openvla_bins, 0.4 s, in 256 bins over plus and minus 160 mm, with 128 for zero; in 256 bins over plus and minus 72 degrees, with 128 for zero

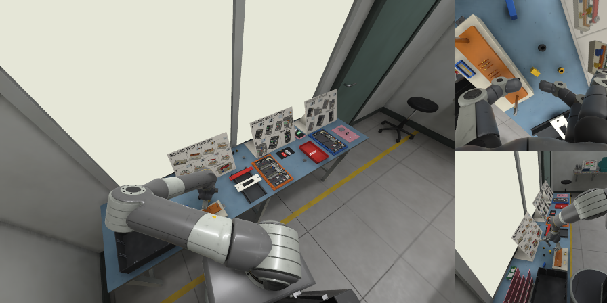R -128 287 1035, -9 57 82, 9 -81 58, 31, tips 0 -30 158, 30 122 159, 0 24 160, -30 122 159. Base. Camera 1061, 0 -65 -76

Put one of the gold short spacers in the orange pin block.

130 98 161 122 158 165 49 128 133 127 128 130 126 128 132 130 128 130 126 128 128 128
